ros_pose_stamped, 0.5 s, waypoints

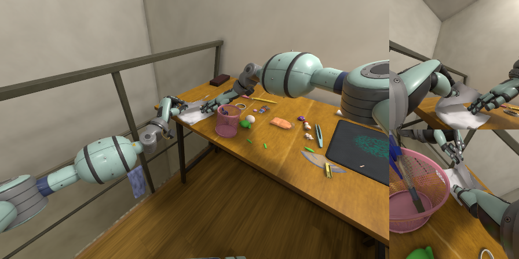R 694 -156 738, -3 -9 -100, 44 89 -9, 29, tips 55 104 74, 26 140 101, 4 155 99, -17 141 101. L 685 14 812, 66 -69 -28, -61 -29 -73, 0, tips 14 -38 126, 17 -51 125, 6 -44 69, -10 -41 62. Camera 131 -4 1124, 78 -3 -63, -4 -100 0
right_pose: {position: {x: 0.6943, y: -0.1555, z: 0.7376}, orientation: {x: -0.228, y: -0.973, z: 0.045, w: 0.006}}
right_gripper: {position: 0.0288}
right_thumb: {thumb_x: 0.0552, thumb_y: 0.1040, thumb_z: 0.0740}
right_index: {index_x: 0.0255, index_y: 0.1404, index_z: 0.1007}
right_middle: {middle_x: 0.0039, middle_y: 0.1553, middle_z: 0.0994}
right_ring: {ring_x: -0.0169, ring_y: 0.1407, ring_z: 0.1015}
left_pose: {position: {x: 0.6854, y: 0.0136, z: 0.8117}, orientation: {x: -0.535, y: 0.596, z: -0.599, w: 0.019}}
left_gripper: {position: 0.0000}
left_thumb: {thumb_x: 0.0139, thumb_y: -0.0377, thumb_z: 0.1258}
left_index: {index_x: 0.0169, index_y: -0.0506, index_z: 0.1253}
left_middle: {middle_x: 0.0064, middle_y: -0.0437, middle_z: 0.0692}
left_ring: {ring_x: -0.0102, ring_y: -0.0407, ring_z: 0.0617}

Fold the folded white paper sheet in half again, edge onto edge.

right_pose: {position: {x: 0.6935, y: -0.1563, z: 0.7331}, orientation: {x: -0.227, y: -0.972, z: 0.056, w: 0.010}}
right_gripper: {position: 0.0273}
right_thumb: {thumb_x: 0.0561, thumb_y: 0.1036, thumb_z: 0.0740}
right_index: {index_x: 0.0255, index_y: 0.1393, index_z: 0.1027}
right_middle: {middle_x: 0.0040, middle_y: 0.1530, middle_z: 0.1020}
right_ring: {ring_x: -0.0164, ring_y: 0.1402, ring_z: 0.1019}
left_pose: {position: {x: 0.6838, y: 0.0119, z: 0.8091}, orientation: {x: -0.524, y: 0.608, z: -0.596, w: 0.033}}
left_thumb: {thumb_x: 0.0157, thumb_y: -0.0470, thumb_z: 0.1234}
left_index: {index_x: 0.0178, index_y: -0.0450, index_z: 0.1234}
left_middle: {middle_x: 0.0064, middle_y: -0.0437, middle_z: 0.0698}
left_ring: {ring_x: -0.0103, ring_y: -0.0407, ring_z: 0.0616}
